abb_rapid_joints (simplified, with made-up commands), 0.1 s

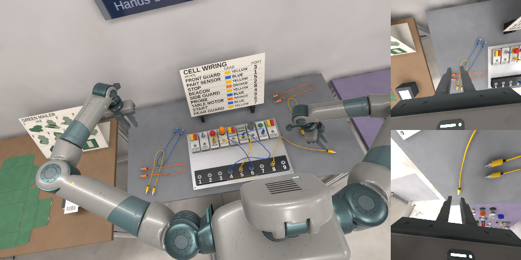R joints 86 52 -116 121 -101 105 8, 400 -419 94, -30 -55 -78, 90 -44 -4, 27. L joints 113 63 -113 92 -80 87 27, 600 483 277, 0 0 -100, 0 -100 0, 27. Torso joints 776. Base. Camera 29 108 1163, 47 7 -88, -13 -98 -15
T_ROB_R: MoveAbsJ [86.2,52.4,-115.7,121.1,-100.6,105.0,7.6], v10, fine, tool0;
T_ROB_R: g_MoveTo 26.6;
T_ROB_L: MoveAbsJ [113.0,62.8,-112.8,92.3,-79.9,87.2,27.4], v10, fine, tool0;
T_ROB_L: g_MoveTo 26.5;
Set_torso [776.4];
Set_base [0.0,0.0,0.0];

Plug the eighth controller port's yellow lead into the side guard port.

T_ROB_R: MoveAbsJ [82.9,51.7,-118.3,119.1,-105.5,104.6,9.1], v300, fine, tool0;
T_ROB_L: MoveAbsJ [113.1,62.9,-112.8,92.4,-79.9,87.2,27.4], v10, fine, tool0;
